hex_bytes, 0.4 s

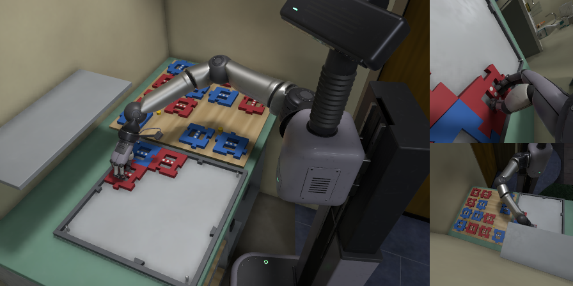R -288 813 719, -11 99 4, -40 -1 -92, 16, tips 12 23 104, 20 53 105, 6 52 104, -9 36 47. Base. Camera 1655, 0 69 73, 100 0 0

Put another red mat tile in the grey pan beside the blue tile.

7F07C27538077FB866CFC80080080080C8027FA7E480480A800800800800800800
